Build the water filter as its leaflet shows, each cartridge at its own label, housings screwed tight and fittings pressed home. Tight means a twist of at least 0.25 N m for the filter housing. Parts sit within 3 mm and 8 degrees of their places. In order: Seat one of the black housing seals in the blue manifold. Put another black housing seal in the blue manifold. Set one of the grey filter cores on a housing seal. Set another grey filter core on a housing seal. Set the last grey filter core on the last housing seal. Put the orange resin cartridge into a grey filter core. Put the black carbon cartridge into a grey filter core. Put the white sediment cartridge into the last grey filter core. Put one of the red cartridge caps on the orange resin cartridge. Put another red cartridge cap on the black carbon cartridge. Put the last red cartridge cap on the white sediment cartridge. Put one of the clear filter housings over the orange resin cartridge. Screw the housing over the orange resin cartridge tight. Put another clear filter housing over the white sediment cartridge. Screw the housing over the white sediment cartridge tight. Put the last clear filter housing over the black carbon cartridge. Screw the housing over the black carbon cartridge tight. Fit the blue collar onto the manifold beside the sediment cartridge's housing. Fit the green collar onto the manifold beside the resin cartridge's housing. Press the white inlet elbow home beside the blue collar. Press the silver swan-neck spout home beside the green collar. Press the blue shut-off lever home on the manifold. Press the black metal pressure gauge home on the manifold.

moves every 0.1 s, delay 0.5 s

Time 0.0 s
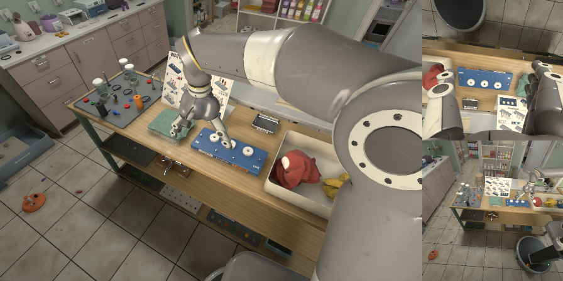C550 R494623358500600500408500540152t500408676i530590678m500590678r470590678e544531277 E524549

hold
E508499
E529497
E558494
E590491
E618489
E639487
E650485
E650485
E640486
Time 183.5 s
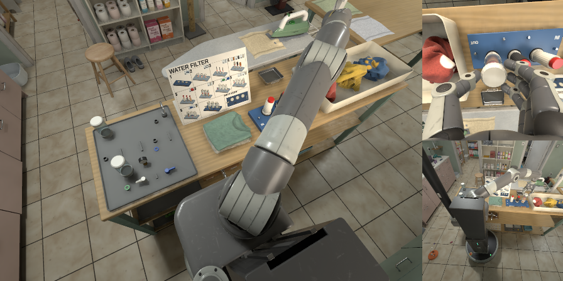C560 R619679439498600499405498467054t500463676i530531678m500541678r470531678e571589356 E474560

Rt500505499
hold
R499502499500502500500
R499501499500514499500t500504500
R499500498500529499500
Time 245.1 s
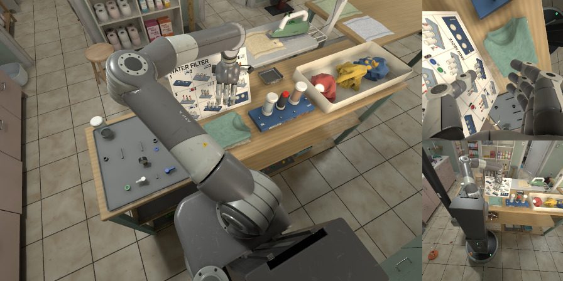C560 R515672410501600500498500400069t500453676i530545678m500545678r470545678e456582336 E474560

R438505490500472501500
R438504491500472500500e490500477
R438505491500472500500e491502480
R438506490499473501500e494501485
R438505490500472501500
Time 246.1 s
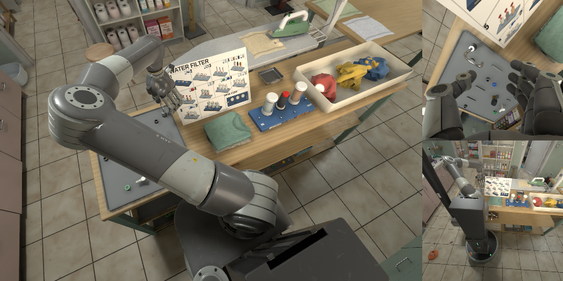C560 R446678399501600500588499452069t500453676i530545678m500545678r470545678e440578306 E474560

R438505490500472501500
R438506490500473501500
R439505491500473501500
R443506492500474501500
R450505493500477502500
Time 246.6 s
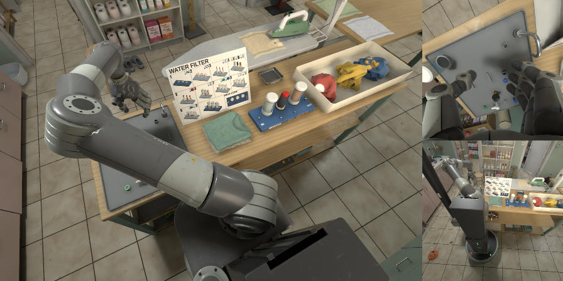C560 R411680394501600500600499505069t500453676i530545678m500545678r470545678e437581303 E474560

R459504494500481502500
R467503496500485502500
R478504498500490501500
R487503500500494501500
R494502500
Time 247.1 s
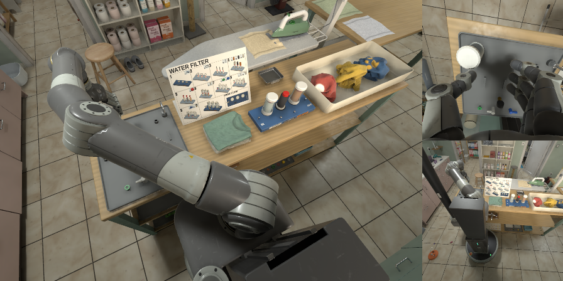C560 R378683389501600500584499554069t500453676i530545678m500545678r470545678e436593310 E474560

R498500500
hold
hold
hold
hold
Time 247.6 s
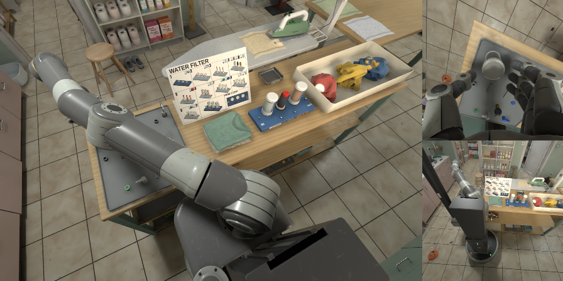C560 R365685387500600501570499571069t500453676i530545678m500545678r470545678e438606320 E474560

hold
R500504501499499500500
R500508502
R501512503
R500513502t500504500i500496500m500496500r500496500
R500512500t500507500i500494500m500494500r500494500
R500509500t500504500i500498500m500498500r500498501
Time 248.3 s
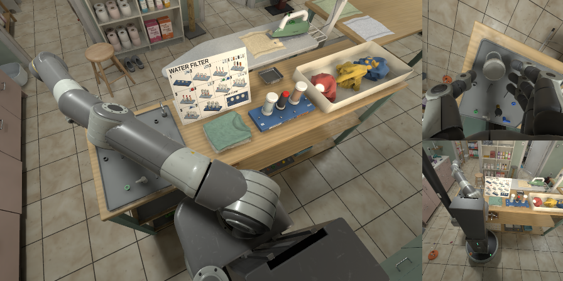C560 R364685387500600500570500571069t500453676i530545678m500545678r470545678e438607321 E474560

R500504500i500497500m500497500r500498500
Rt500505500i500495500m500495500r500495500
Rr500495500
Rt500505500i500495500m500499500r500495500
R500498500t500502500i500499500m500498500r500499500
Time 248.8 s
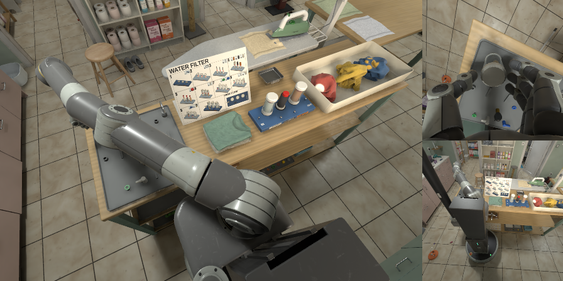C560 R364692387500600500570500571062t500456676i530541678m500541678r470541678e439612324 E474560

R501492500t500507499i500497500m500494499r500498500
R503482501t500512497i500495499m500491498r500495499
R511469502500497500500t500514497i500494499m500490498r500494499
R520459503500493500500t500513497i500494499m500487498r500494499
R531459505500490499500t500510498m500487498e499455477
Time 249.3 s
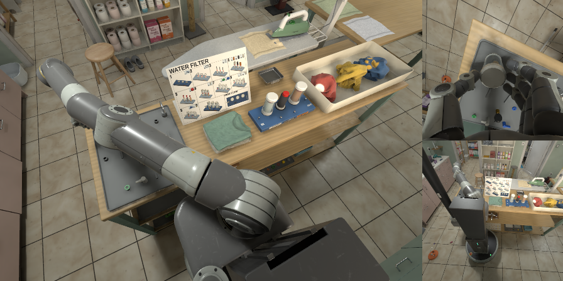C560 R364692387500600500570500571056t500460676i530536678m500540679r470536678e439612324 E474560

R540465507500487499500t500507499i500498500m500488498r500499500
R547470509500484499500t500504499i500501500m500489498r500501500
R554473509500482499500t500503499i500502500m500490498r500502500
R559476510500481499500t500502500i500503501m500491499r500503501
R561480511500480499500t500502500
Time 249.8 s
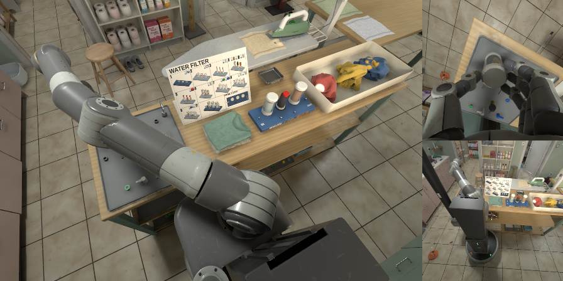C560 R370678389499600500565501576053t500465675i530530677m500541679r470530677e438599318 E474560

R562483512500479498500t500503500m500490499e522465500
R562485511499479498500t500504499e524469502
R563486511499479499500m500492499e526470505
R563487512500479499500m500493499
R563489513500479499500
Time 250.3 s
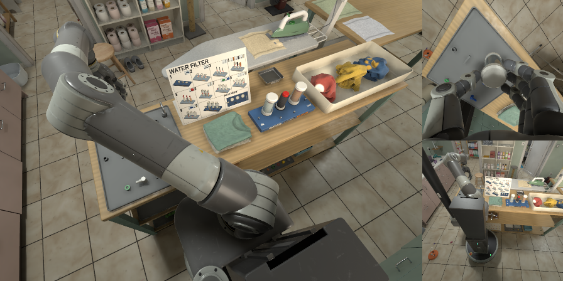C560 R398663394499600500537500593054t500463676i530531678m500540679r470532677e443573309 E474560

R562490512500479499500
R563491512500479499500
R563492511500479499500
R563492511500480499500e528486510
R562493511500480499500e527489510
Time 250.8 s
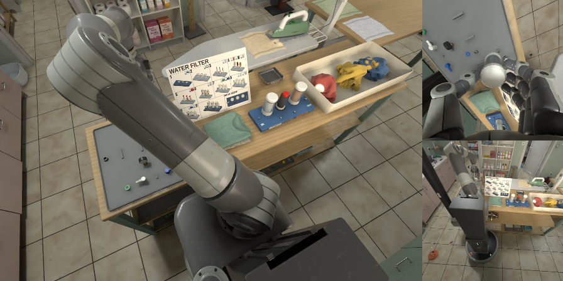C560 R432656400499600500497500600054t500462676i530532678m500539679r470532678e458554310 E474560

R562494511499479499500e528490511
R563494511499479499500e529491512
R563495512500479500500e528493512
R562496511500479500500
R562496511500479499500
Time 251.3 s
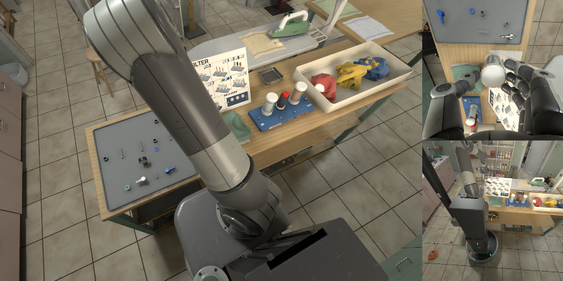C560 R464652405500600500461500592054t500462676i530532678m500540679r470532678e475543315 E474560

R563496511500479499500
R563496511500479499500
R563497511500479499500
R562498511501479500500
R562498511501480500500e526507517
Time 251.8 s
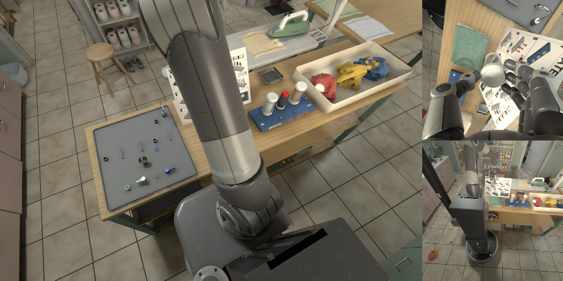C560 R502649412500600500425500566054t500462676i530532678m500540679r470532678e492538322 E474560

R563498511500480499500e526509518
R562500511500479499500e530511519
R562501511501479500500e533512519
R563501511501479500500e534515519
R563503511501479500500e536518519
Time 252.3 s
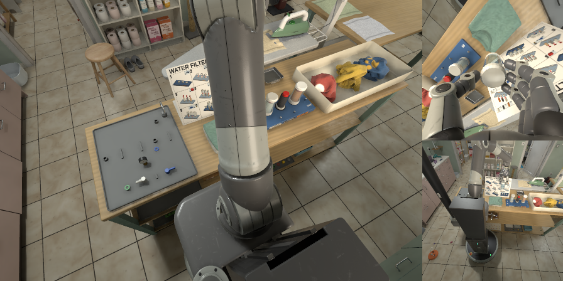C560 R537647418500600500405500531054t500462676i530532678m500540679r470532678e508539331 E474560

R562506511501479499500
R557510510501480499500
R549514508500483500500e541521511
R535516506500488500500e538516505
R518514503501495499500e524507499
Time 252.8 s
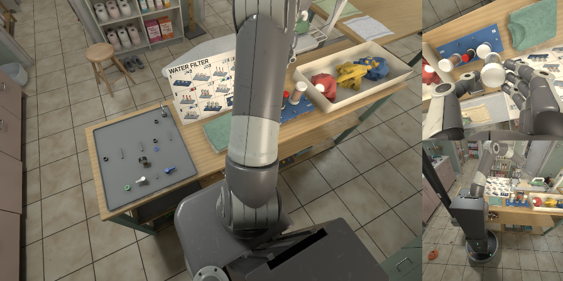C560 R571647425500600500400500491054t500462676i530532678m500540679r470532678e525545341 E474560

R504510501e512501497
R498505500501500499500e506499497
R499501500501499500500
hold
hold
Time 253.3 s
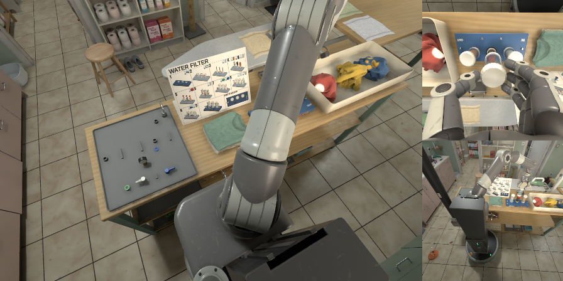C560 R597655429500600499408500461054t500462676i530532678m500540679r470532678e546557348 E474560

hold
R499500500
hold
hold
hold
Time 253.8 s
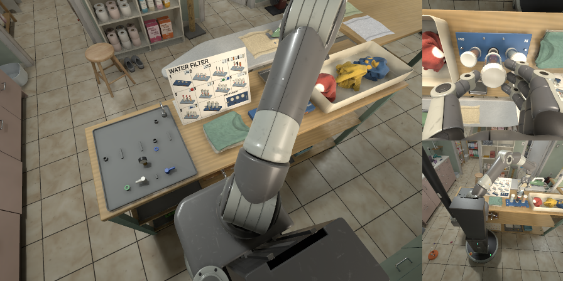C560 R598657429500600501408501460054t500462676i530532678m500540679r470532678e550557347 E474560

R500503499
R501507499500500501500
R501510499
R501513500
R500522500
R500530500m500492498
R500535500
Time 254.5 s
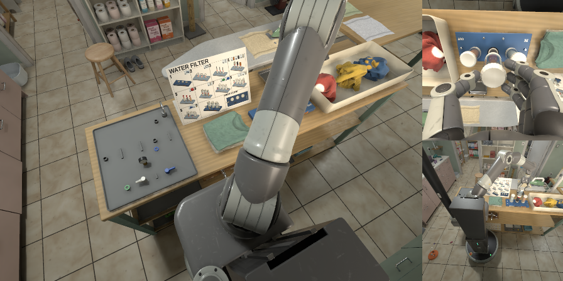C560 R598658429500600501408501460054t500462676i530532678m500540679r470532678e550557347 E474560

R500535500
R500529499
R500520500t500505499i500500499m500491498
R499512500
R500508500
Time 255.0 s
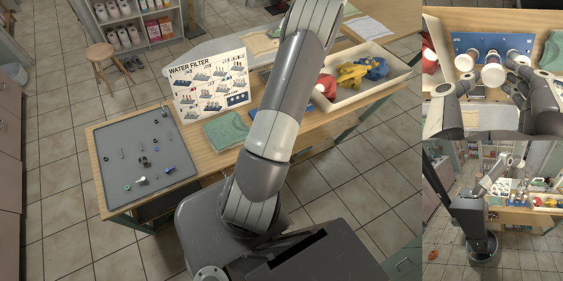C560 R598668429499600500408500460054t500462676i530532678m500539679r470532678e552561350 E474560

R500504499t500506499r500499500
Rt500507499i500499500
hold
Rm500490499
R500501500500502500500t500508498i500499500r500499499
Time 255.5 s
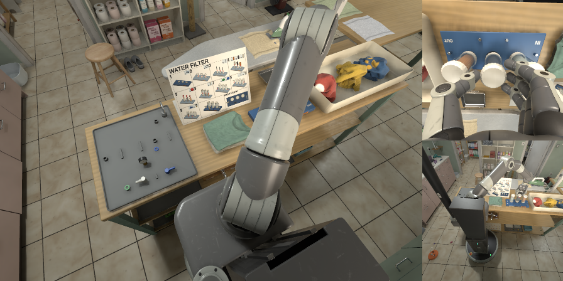C560 R598682429499600501408500460054t500462676i530532677m500539678r470532678e554567353 E474560

R500501500499514500500t500513497i500497499m500487498r500496499
R500501499499529500500t500515497i500496500r500496499
R499501499499543500500i500496499m500486497
R499501499499552500500m500484497r500497500e482505509
R498501499500556500500t500513497m500484497r500498500
R498501499500557500500
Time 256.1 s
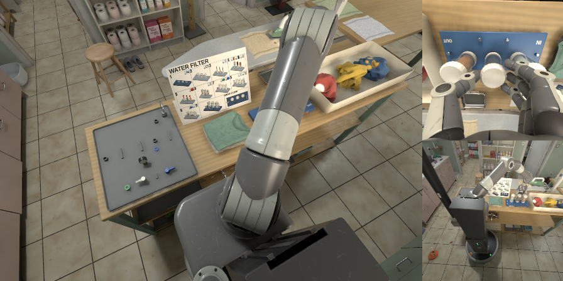C560 R598683429500600501408500461054t500462676i530531677m500539678r470531678e554567353 E474560

R498501499500557500500
R498501500500556500500t500511498i500500501m500485498r500500499
R498501500500556500500m500486498e481509509
R498501500500557500500t500510498
R499501500500557500500m500484497
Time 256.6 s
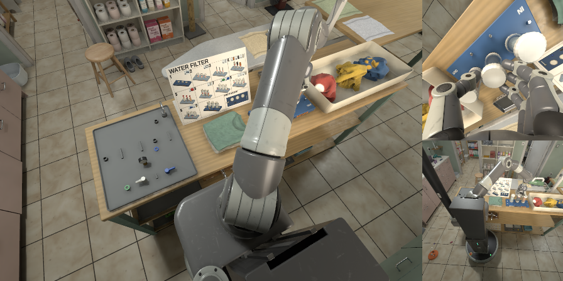C560 R598684429500600500409500541053t500464676i530527676m500540678r470528677e547569357 E474560

R499501501500556500500i500500499m500485497
R499501501500556500500t500509498e482515510
R499501501500556500500
R500501501500555500500t500510498r500500501
R500501501500554500500
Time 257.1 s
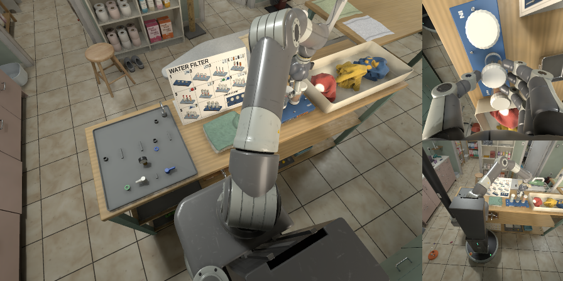C560 R598683428500600500483500599053t500464676i530527677m500540679r470528676e538573361 E474560

R500501500500554500500
R500501500500554500500e487519508
R501501500500554500500
R501501500500553500500
R501501499500553500500
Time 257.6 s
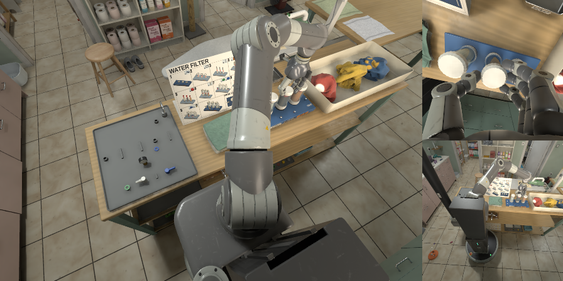C560 R597684429500600501579500561053t500464676i530527676m500540679r470528676e529580366 E474560

R501501499500553500500e491521506
R501501499500554500500
R500501499500554500500
R500501499500553500500
R500501499500553500500e495523504
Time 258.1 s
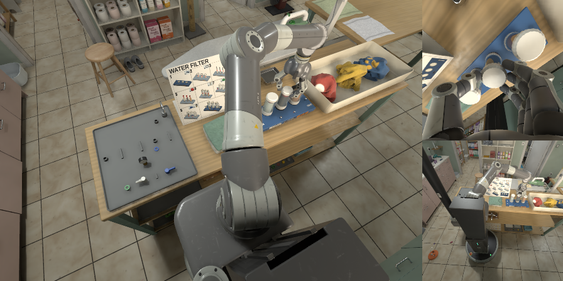C560 R597684429500600500588500453053t500464676i530527676m500540678r470528677e522589369 E474560

R500501498500554500500t500509498i500501501m500486498r500501500
R500501498500554501500
R500501498500554501500
R500501499500553500500t500511498e498522502
R500502499500550500500t500507499m500492499
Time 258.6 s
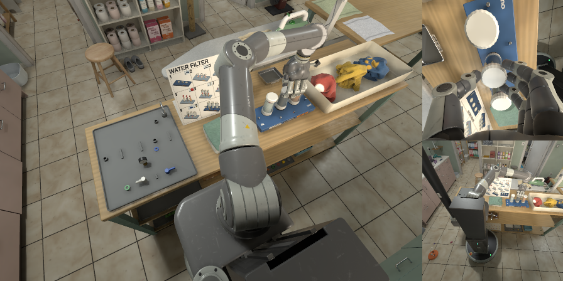C560 R597684430501600500516500401053t500464676i530527676m500540678r470528677e518600372 E474560

R499502499500541500500t500502500m500498500
R499502499500528501500t500499500i500501500m500501500r500501500
R499502499500514501500t500497500i500503500m500502500r500503500
Rt500496500i500504500m500503500r500504500
R500500500t500495500i500508500m500505500r500508500
